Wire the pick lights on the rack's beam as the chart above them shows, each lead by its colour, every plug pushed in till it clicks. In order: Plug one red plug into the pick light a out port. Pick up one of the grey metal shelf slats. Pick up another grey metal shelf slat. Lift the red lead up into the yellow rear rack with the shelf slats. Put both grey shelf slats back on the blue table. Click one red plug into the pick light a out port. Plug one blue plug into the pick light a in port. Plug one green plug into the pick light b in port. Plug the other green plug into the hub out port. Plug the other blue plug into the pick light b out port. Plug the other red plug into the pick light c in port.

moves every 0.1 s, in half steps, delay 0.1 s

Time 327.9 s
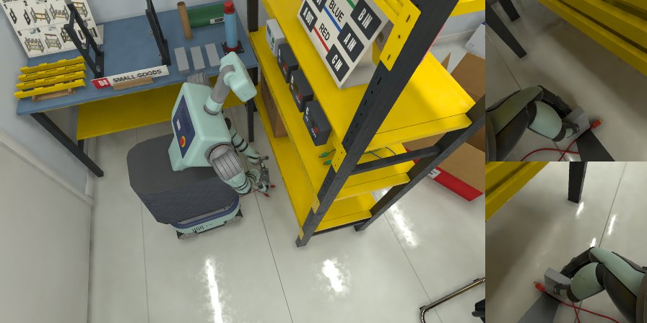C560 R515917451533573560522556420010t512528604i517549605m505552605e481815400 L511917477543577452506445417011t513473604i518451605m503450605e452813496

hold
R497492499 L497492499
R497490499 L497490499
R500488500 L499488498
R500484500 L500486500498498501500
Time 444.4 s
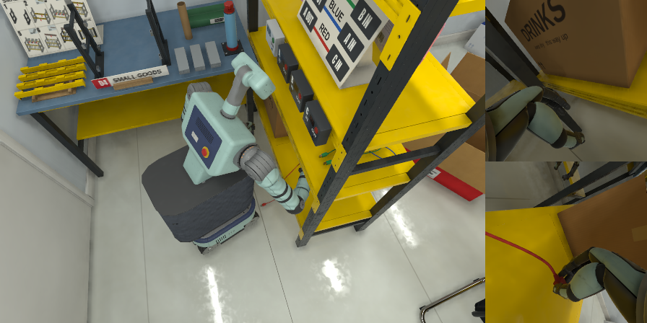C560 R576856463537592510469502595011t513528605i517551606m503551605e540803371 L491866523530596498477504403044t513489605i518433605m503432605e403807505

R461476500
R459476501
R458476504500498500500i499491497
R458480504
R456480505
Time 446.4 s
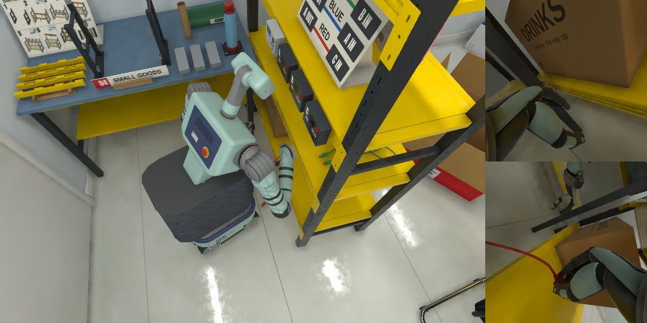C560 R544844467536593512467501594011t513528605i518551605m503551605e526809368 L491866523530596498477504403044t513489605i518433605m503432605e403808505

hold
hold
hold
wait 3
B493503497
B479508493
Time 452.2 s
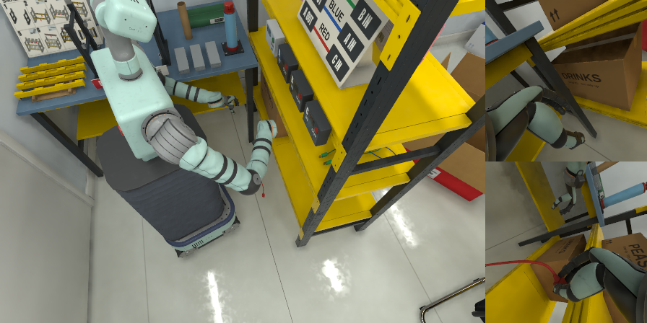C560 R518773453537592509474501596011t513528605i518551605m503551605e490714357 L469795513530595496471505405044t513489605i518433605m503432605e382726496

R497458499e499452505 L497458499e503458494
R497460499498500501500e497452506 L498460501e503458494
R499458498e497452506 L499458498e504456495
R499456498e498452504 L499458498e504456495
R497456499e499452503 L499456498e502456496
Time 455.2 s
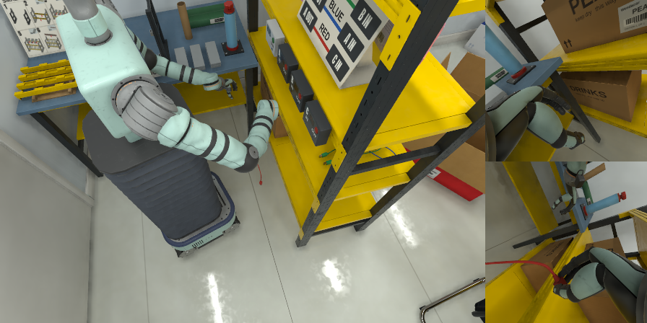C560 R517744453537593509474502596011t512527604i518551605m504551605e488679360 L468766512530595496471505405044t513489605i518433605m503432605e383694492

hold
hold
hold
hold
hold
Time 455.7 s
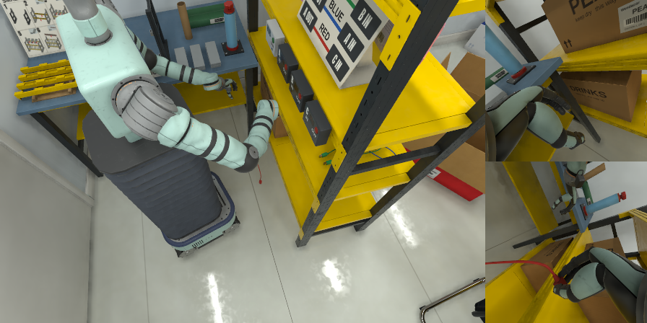C560 R517744453537593509474502596011t512527604i518551605m504551605e488679360 L468766512530595496471505405044t513489605i518433605m503432605e383694492

hold
Rt502515495
hold
hold
hold
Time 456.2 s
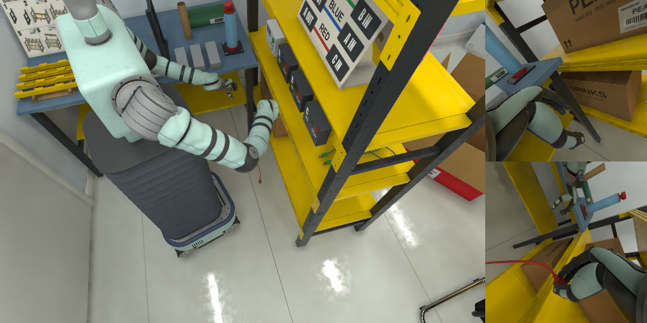C560 R517744453537593509474502596011t513527605i518551605m504551605e488679360 L468766512530595496471505405044t513489605i518433605m503432605e383694492

hold
hold
hold
hold
hold
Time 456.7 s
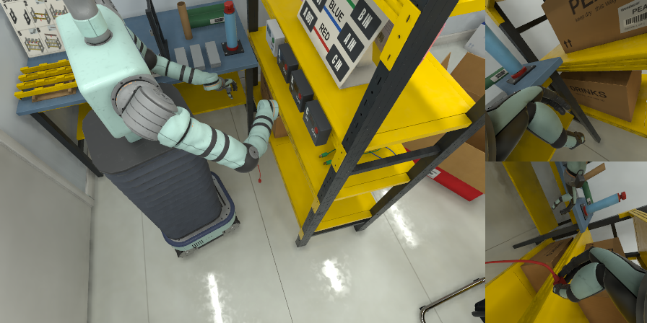C560 R517744453537593509474502596011t513527605i518551605m504551605e488679360 L468766512530595496471505405044t513489605i518433605m503432605e383694492

hold
hold
hold
hold
hold
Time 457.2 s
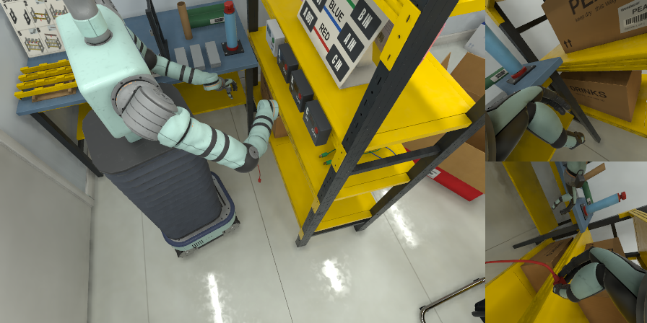C560 R517744453537593509474502596011t513527605i518551605m504551605e488679360 L468766512530595496471505405044t513489605i518433605m503432605e383694492

hold
hold
hold
hold
hold
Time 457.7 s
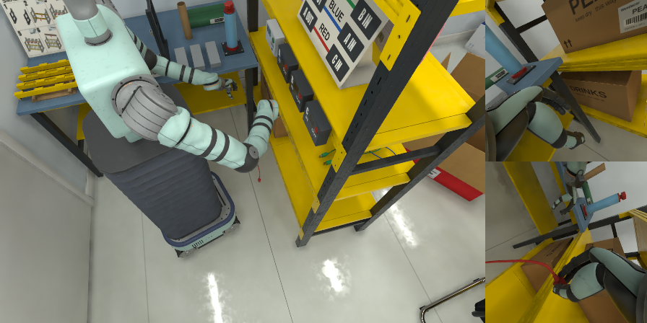C560 R517744453537593509474502596011t513527605i518551605m504551605e488679360 L468766512530595496471505405044t513489605i518433605m503432605e383694492

hold
hold
hold
hold
R497492499 L501492502504502502500t500495500i500505500m500505500
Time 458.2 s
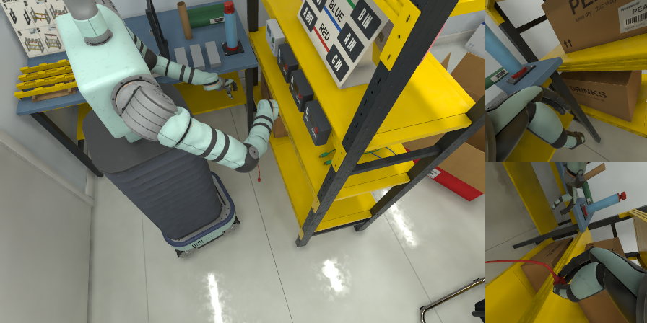C560 R517744453537593509474502596011t513527605i518551605m504551605e488679360 L468766512530595496471505405044t513489605i518433605m503432605e383694492

R495488499501500502500 L506488506510502501500
R495482499 L509482508515504498500t500495500i500505500m500505500
R495476499501498502500 L515476510520506498500t500498500i500501500m500500501
R493472500500498504500 L519472512525508499500t500492499i500505500m500502500
R493468500500498504500 L521466513530508499500t500498500i500501500m500501500
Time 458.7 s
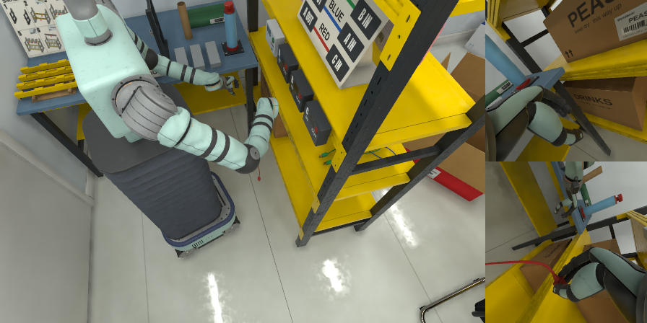C560 R516740453535593510473501596011t513527605i518551605m504551605e489678358 L471762515530595507467518407034t513483605i518438605m503437605e384694492

R494466497502498503500 L524464509531508498500t500491498i500506499m500504499
R494468497502498503500 L523464507530508499500t500502500i500499500m500501500
R493468500502498503500 L523460507529508497500
R496466500502498503500 L523460503530508496500
R496466500500498504500 L525458499529508495500
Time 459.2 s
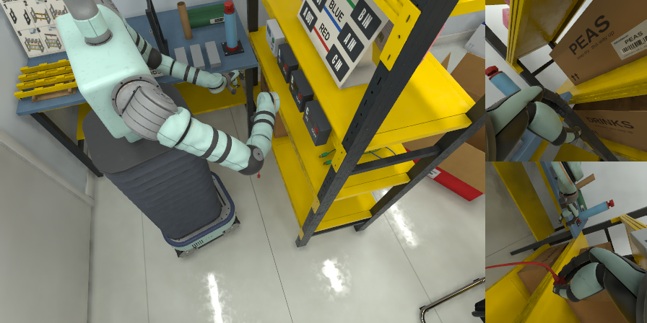C560 R515732453532594512471498596011t513527605i518551605m504551605e492675356 L479751519533589531460543419028t513480604i518440605m503439605e388693492

R494466501500498504500 L528456500528508493500
R496466500502498503500 L530454499530508492500
R496468500502498503500 L529450497530508492500
R496466500502498503500 L526446494530508492500
R496466500500500504500 L523448491530508492500
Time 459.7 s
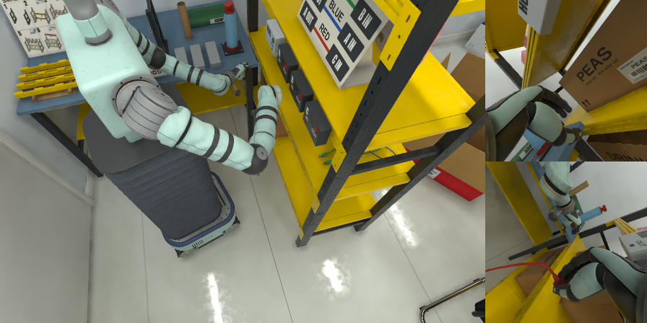C560 R513723453528595513470496595011t513527605i518551605m504551605e495672354 L487738519542575552458566438030t513482604i518439605m503439605e393693492

R496468500500500504500 L520448491527508491500
R496468500502498503500 L520448491527508491500
R497466502502498503500 L518448487528508488500
R498466501502498503500 L519448484527508487500e517488502
R498466501 L521448481526510485500
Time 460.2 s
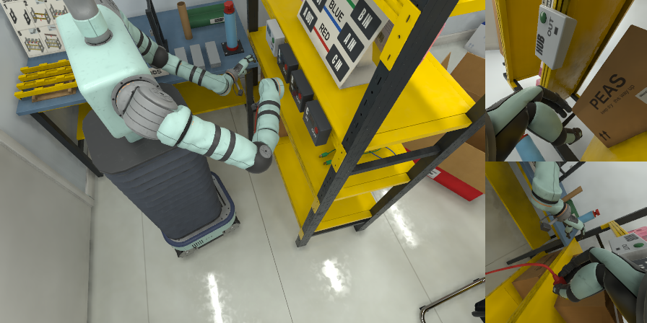C560 R513715454525596515469494595011t513527605i518551605m504551605e497668353 L494723516552554566461584461030t513482604i518439605m503439605e396692492

R498466501499498503500t501515495i499492497m500494497 L522446478527510487500
R498468501 L520448475525508488500
R501468502 L518446471524508486500
R501468502 L512448470526510485500
R499466503 L509450467527510487500
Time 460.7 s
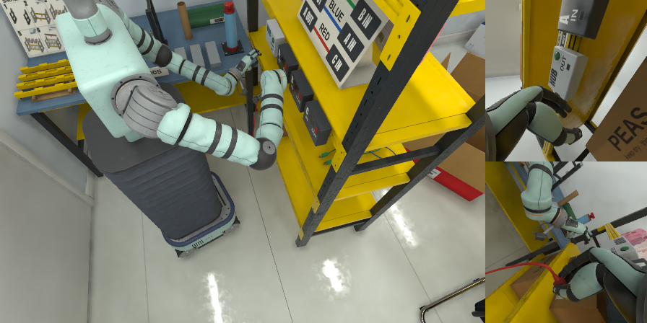C560 R513707454523596515468493594011t513527605i517551605m504551605e500663353 L500708509563530571471595486030t513482604i518439605m503439605e400689491

R497466502 L506452466524510486500
R497466502 L504454467523512484500
R499466503 L505454465522512482500e517490506
R501468502 L505456460522512482500
R500468504 L506456459522512482500
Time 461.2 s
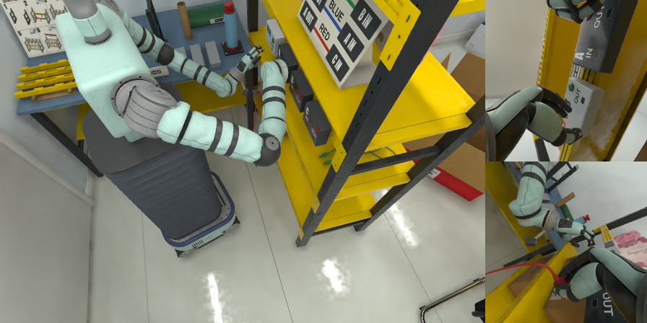C560 R513698455523596515468493594011t513527605i517551605m504551605e503659354 L502694499573504568485598511030t513482604i518439605m503439605e403688492

R500468504 L505456458523510484500
R500472504 L502462460520510486500
R499474503 L500468465518510487500
R498480501 L498474473513508490500
R498486501 L498482480508504493500
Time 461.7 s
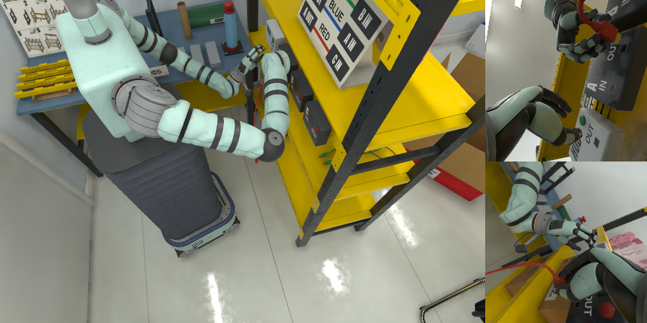C560 R514691456523596515468493594011t513527605i517551605m504551605e505655355 L504684488578481559500595530030t513482604i518439605m503439605e407687492

R498490501 L498490492504502495500
hold
hold
L497496499
hold
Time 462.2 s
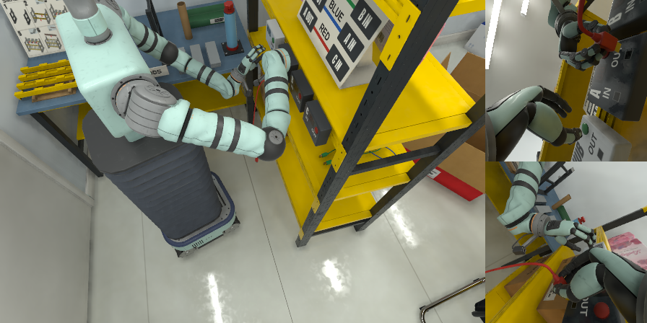C560 R514690456523596515468493594011t513527605i517551605m504551605e505654355 L504682486579478558503595532030t513482604i518439605m503439605e408686491

hold
hold
R495498499 L496498500
hold
Rt500515495i500492498m500495498
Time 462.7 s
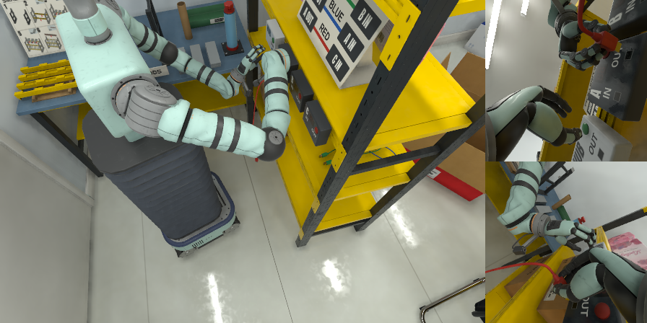C560 R514690456523596515468493594011t513527605i517551605m504551605e505654355 L503682486579478558503595532030t513482604i518439605m503439605e408686491

hold
hold
hold
R498496501
R501496502
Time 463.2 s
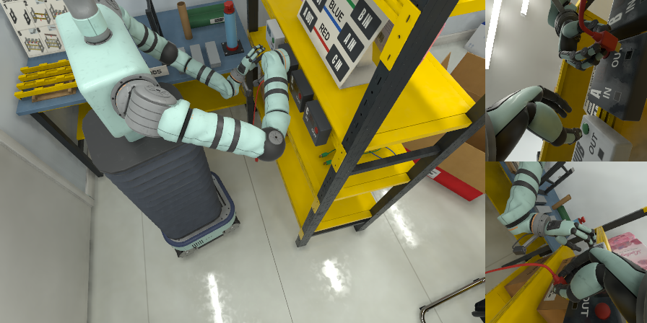C560 R514690456523596515468493594011t513528604i517551606m504551605e505654355 L503682486579478558503595532030t513482604i518439605m503439605e408686491

R504498502496500500500
R506498503494500501500
R507496505496500500500
R507496505496500500500
R506498503496500500500
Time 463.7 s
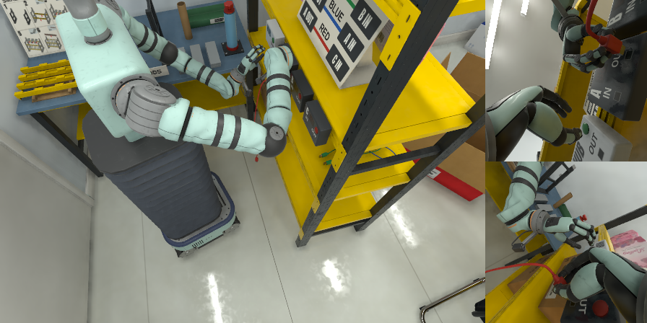C560 R516690457523597511468496595011t513528604i517551606m504551605e506653357 L503682486579478558503595532030t513482604i518439605m503439605e408686491

R506498503496500500500
R505496504496500500500
R504496502
R500496500498500501500
hold
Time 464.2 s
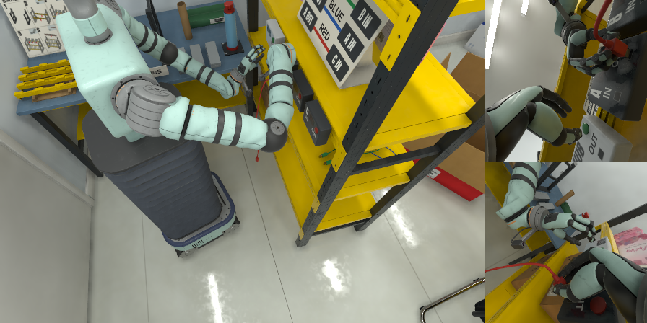C560 R518690458522597508468500595011t513528604i517551606m504551605e507651360 L503682486579478558503595532030t513482604i518439605m503439605e408686491

hold
hold
hold
hold
hold
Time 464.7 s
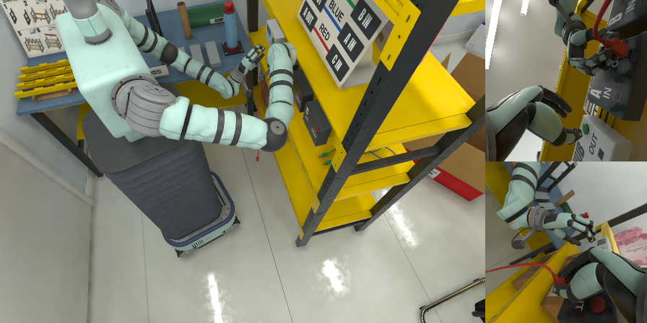C560 R518690458522597508468500595011t513528604i517551606m504551605e507651360 L503682486579478558503595532030t513482604i518439605m503439605e408686491

hold
hold
hold
hold
hold
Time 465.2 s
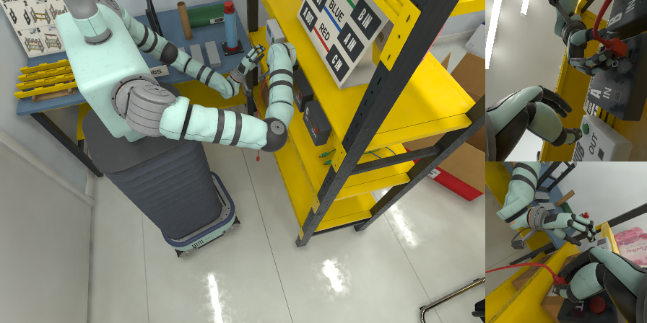C560 R518690458522597508468500595011t513528604i517551606m504551605e507651360 L503682486579478558503595532030t513482604i518439605m503439605e408686491

hold
hold
hold
R500498500
R502498499
R503496501
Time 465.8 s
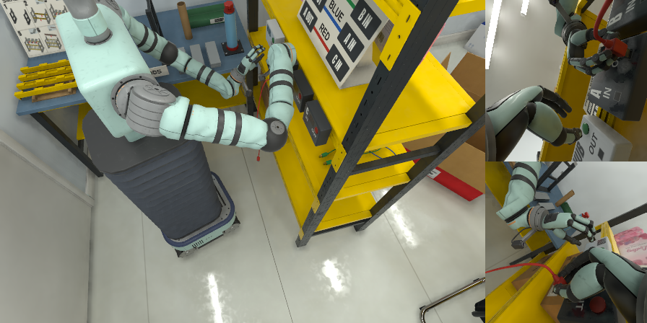C560 R518690458522597508468500595011t513528604i517551606m504551605e507651360 L503682486579478558503595532030t513482604i518439605m503439605e408686491

R503496501
hold
R500496500
R503496501
R503496501
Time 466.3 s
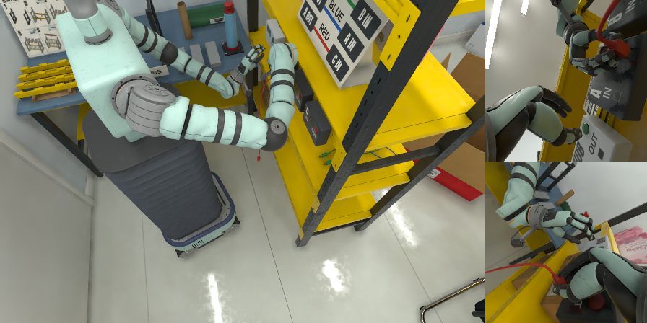C560 R519690458522597508468500595011t513528604i517551606m504551605e507651361 L503682486579478558503595532030t513482604i518439605m503439605e408686491

hold
R503496501t499517494i500490497
Rt500518493i500489496m500494498
Rt500520492i500488495
R500498500m500493497
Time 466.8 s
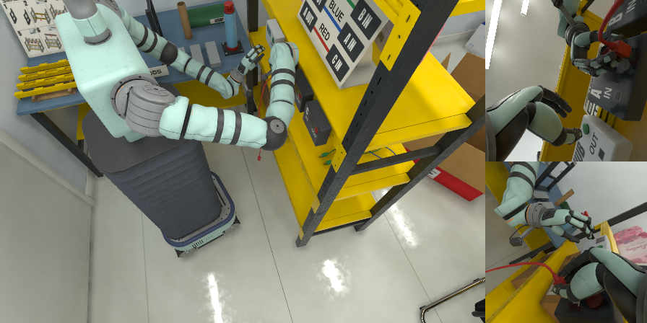C560 R520690458521597508468500595011t513528604i518551606m504551605e507651361 L503682486579478558503595532030t513482604i518439605m503439605e408686491

hold
Ri499488496
hold
R503498501
hold
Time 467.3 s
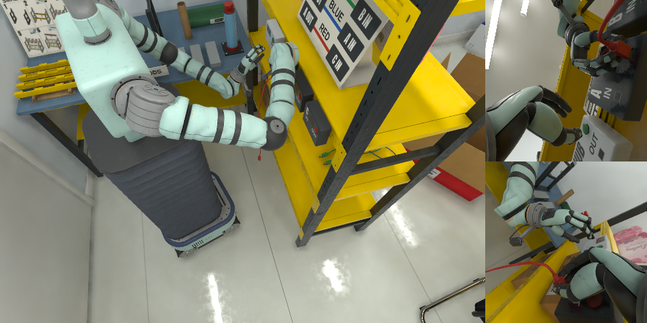C560 R520690458522597508468500595010t513528604i518552606m503551605e507651361 L503682486579478558503595532030t513482604i518439605m503439605e408686491

R505496501
R505496501
R505496501
R507498500
R507498500
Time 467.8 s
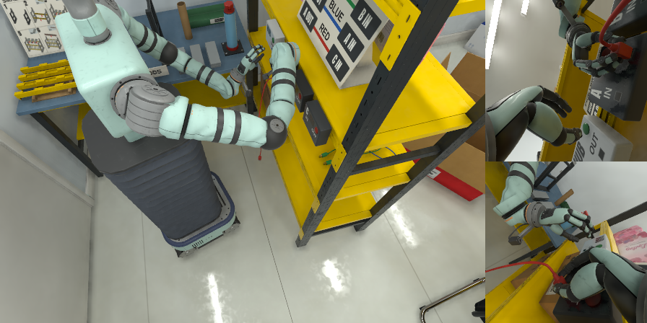C560 R521690458521597508468500595010t514528604i518552606m503551605e507650362 L503682486579478558503595532030t513482604i518439605m503439605e408686491

R508498502
R510498501
R510498501
Rt497519492i499487495
hold
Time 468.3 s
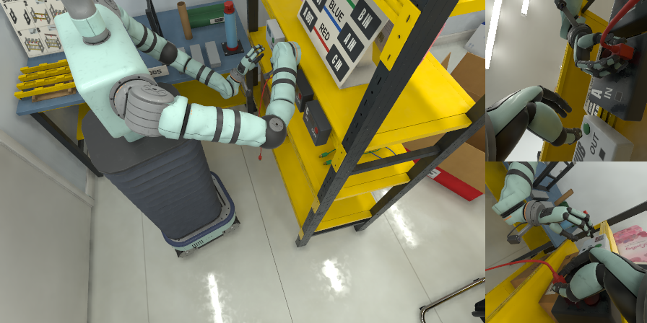C560 R522690459521597508468500595010t515529604i518552606m503551605e507650363 L503682486579478558503595532030t513482604i518439605m503439605e408686491

hold
hold
Rt495518492
hold
R508500498501500497500t497528487i499480492m501490496
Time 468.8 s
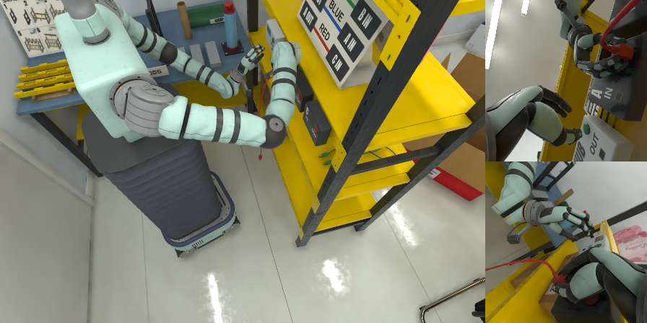C560 R522690459521597508467500595010t515529604i517552606m503551605e507650363 L503682486579478558503595532030t513482604i518439605m503439605e408686491

R508500498503498494500t499532483i499477490m501488495
R507500496506496490500t499532482i500476489m501488494
R507500496506496490500
hold
R508500498
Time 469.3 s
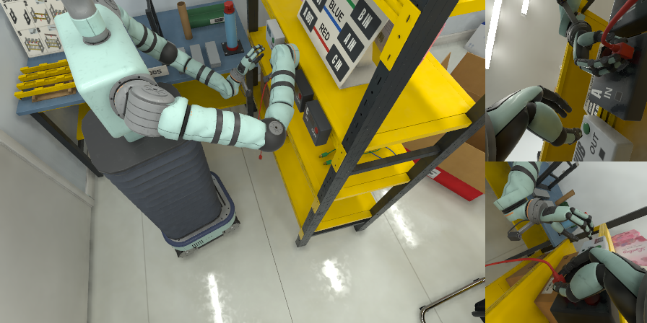C560 R522690459527596512465498594009t516529604i519552606m505551605e506652360 L503682486579478558503595532030t513482604i518439605m503439605e408686491

R509500499502500499500
R512500500
Rt497532483
R513500499499500498500
hold
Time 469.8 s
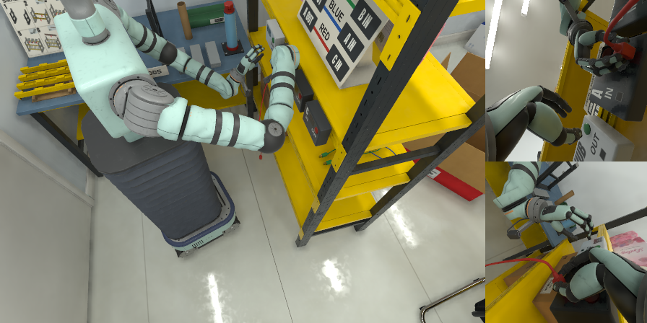C560 R523690458527595513465497594009t516530604i519552606m505551605e506652360 L503682486579478558503595532030t513482604i518439605m503439605e408686491

hold
hold
hold
hold
hold
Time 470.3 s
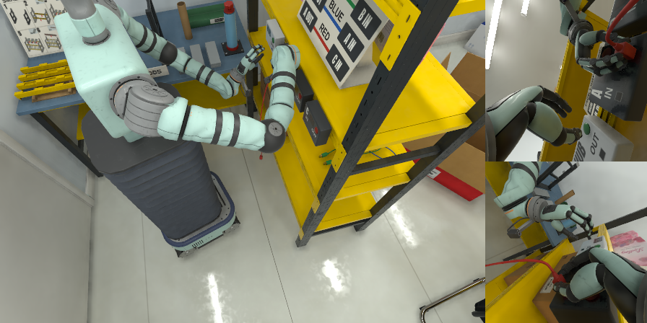C560 R523690458527595513465498593009t515529604i519552606m505552605e506652360 L503682486579478558503595532030t513482604i518439605m503439605e408686491

hold
hold
hold
hold
hold
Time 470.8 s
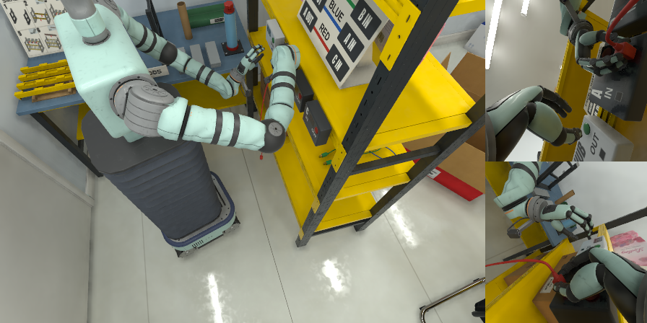C560 R523690458527595513465498593009t515529604i519552606m505552605e506652360 L503682486579478558503595532030t513482604i518439605m503439605e408686491

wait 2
R510500501
R511500503501500497500
R511500503500500496500
R513500502500500496500
R514502504
